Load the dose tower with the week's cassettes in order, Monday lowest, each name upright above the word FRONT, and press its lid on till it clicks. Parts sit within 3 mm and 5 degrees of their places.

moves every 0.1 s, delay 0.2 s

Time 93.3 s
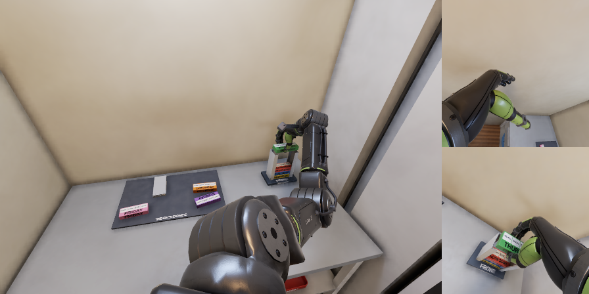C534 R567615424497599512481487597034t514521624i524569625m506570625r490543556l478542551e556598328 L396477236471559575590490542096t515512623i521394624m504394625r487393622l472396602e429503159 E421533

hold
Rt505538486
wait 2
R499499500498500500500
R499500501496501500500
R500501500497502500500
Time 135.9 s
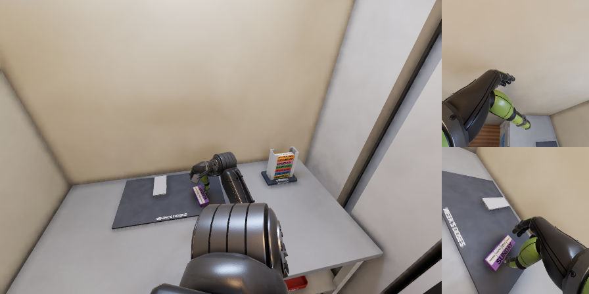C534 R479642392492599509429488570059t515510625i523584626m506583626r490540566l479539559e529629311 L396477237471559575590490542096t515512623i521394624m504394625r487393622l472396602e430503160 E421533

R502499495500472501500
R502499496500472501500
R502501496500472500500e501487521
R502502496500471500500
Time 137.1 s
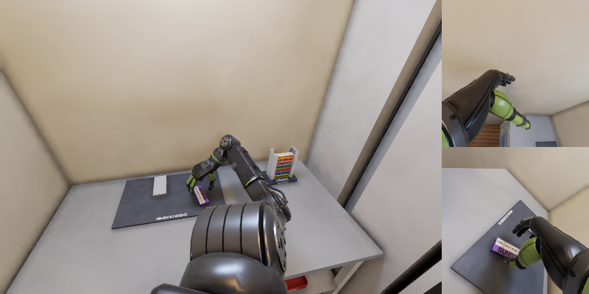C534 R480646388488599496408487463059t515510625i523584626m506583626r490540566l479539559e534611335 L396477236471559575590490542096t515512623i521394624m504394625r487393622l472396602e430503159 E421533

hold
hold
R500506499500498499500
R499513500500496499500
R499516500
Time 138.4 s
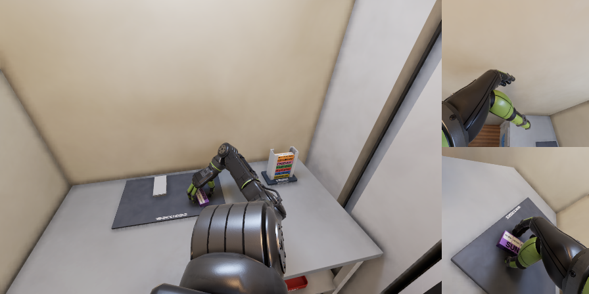C534 R480656389489599495410488458058t515510625i523584626m506583626r490540566l479539559e531611336 L396477236471559575590490542096t515512623i521394624m504394625r487393622l472396602e430503159 E421533

hold
Ri500496500m500494500
Rt500504500i500495500m500494500
Rt500504500i500495500m500494500
Rt500504500i500494500m500494500
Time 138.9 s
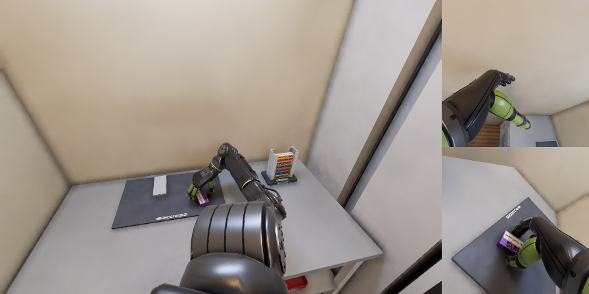C534 R480656389490599495410488458050t515514625i523579626m506577626r490540566l479539559e531611336 L396477236471559575590490542096t515512623i521394624m504394625r487393622l472396602e430503159 E421533

Rt500504500i500494500m500494500
Rt500505500i500494500m500494500
Rt500505500i500494500m500499500
Rt500500499i500493499m500500499
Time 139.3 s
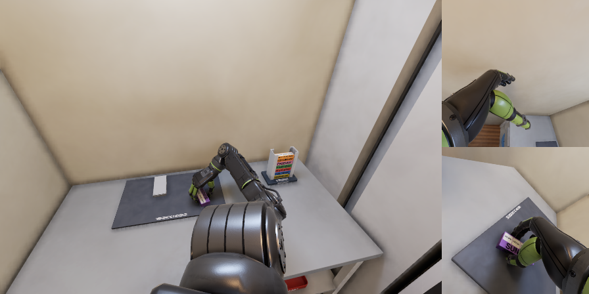C534 R480656389490599495410488458039t515517625i523572626m506570626r490540566l479539559e531611336 L396477236471559575590490542096t515512623i521394624m504394625r487393622l472396602e430503159 E421533

R500498499t501508499i500496499m500495498
R500490499t502523495i499490497m499487496r500500498l500500498
R500479500t504537489i498484495m499483494r500500497
R501467500502503501500t504540486i498482494m499482492r500500497l501500497
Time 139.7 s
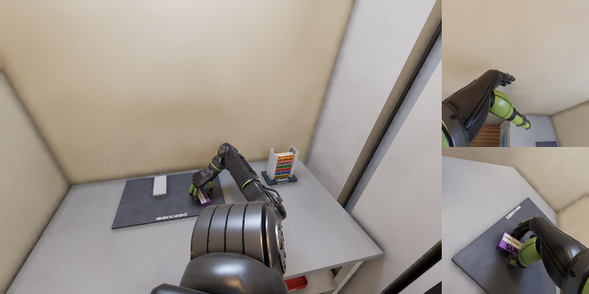C534 R480656388490599495410488458036t515517624i524568626m506568625r490540566l479539559e531611336 L396477236471559575590490542096t515512623i521394624m504394625r487393622l472396602e430503159 E421533

R503460500504507501500t504540486i498481494m500481492r500500497
R509456501506513502500r500500497l501501498
R516454503508518503500r500500497l500500498
R526459506509520503500r500500497l500500498
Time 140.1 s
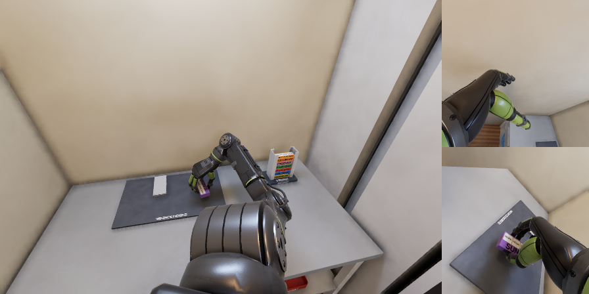C534 R481641389488599500407489464034t515519624i525567625m507568625r490540562l479540556e535610335 L396477236471559575590490542096t515512623i521394624m504394625r487393622l472396602e430503159 E421533

R533466510509522503500
R539474513509524504500r500501498l500501498
R542481515508525504500
R544486516507525504500
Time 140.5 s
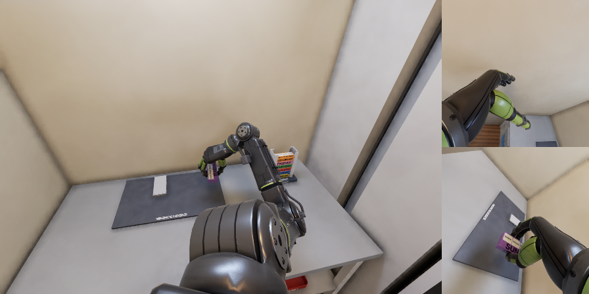C534 R493625394486597518401487494034t515519624i525567625m508568625r490540559l479540553e542612328 L396477236471559575590490542096t515512623i521394624m504394625r487393622l472396602e430503159 E421533

R545488516506526504500r499501498l500501499
R545489517504527503500
R544489517503527504500
R543489517501526504500t505539486r500502499
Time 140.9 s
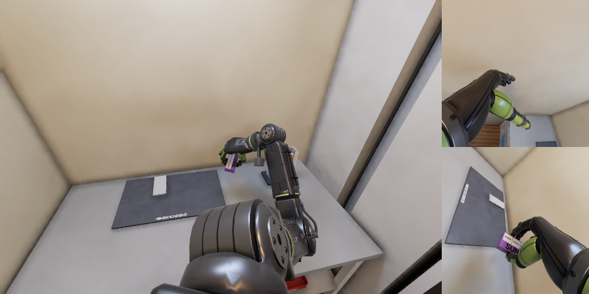C534 R513619402490594532407479531034t515519624i525567625m508568625r490541557l478541552e547615319 L396476236471559575590490542096t515512623i521394624m504394625r487393622l472396602e430503159 E421533

R543489517498526505500e500498502
R543489518496526505500
R543489518494525505500
R544488519493524505500
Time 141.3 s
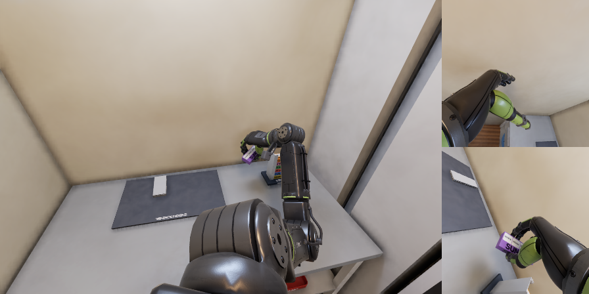C534 R533615410496594534429474565034t515519624i525567625m508568625r490543556l478542551e548616317 L396477236471559575590490542096t515512623i521394624m504394625r487393622l472396602e430503159 E421533

R544488519491524505500
R543492519490522504500
R541496519490519504500
R533502515492514503500
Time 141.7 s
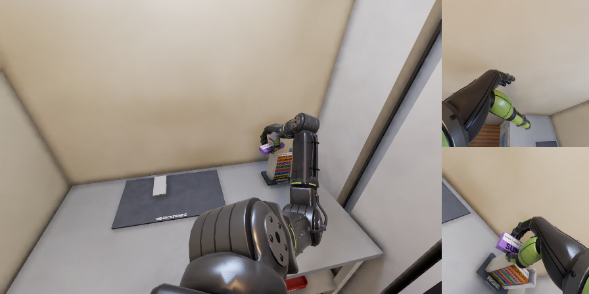C534 R555610419499598521463480591034t515519624i525567625m508568625r490543556l478542551e552606326 L396477236471559575590490542096t515512623i521394624m504394625r487393622l472396602e429503159 E421533

R525508511494511502500
R513511506497507500500
R503510502
R500506500
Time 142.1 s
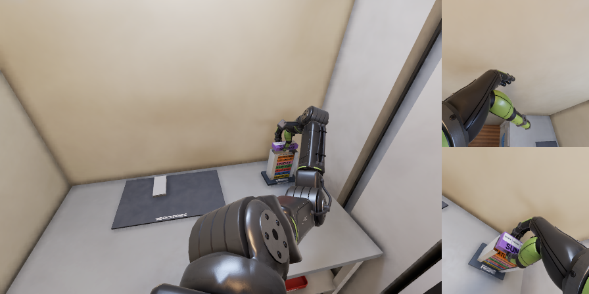C534 R567613423497599512480488597034t515519624i525567625m508568625r490543556l478542551e553599330 L396477236471559575590490542096t515512623i521394624m504394625r487393622l472396602e429503159 E421533

R499501499
hold
hold
hold
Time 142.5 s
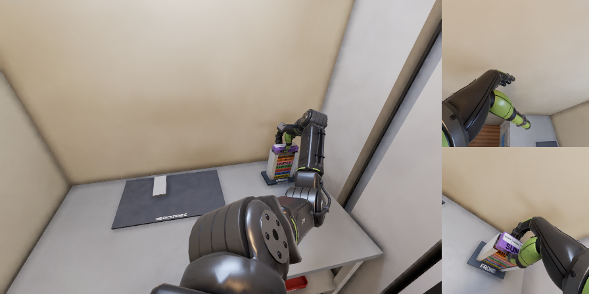C534 R567615424498599512480488597034t515519624i525567625m508568625r490543556l478542551e553600330 L396477236471559575590490542096t515512623i521394624m504394625r487393622l472396602e429503159 E421533

hold
R498498499
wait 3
R499499500499501499500t506540486m497480492
R498500501498503497500
R498501502498502497500
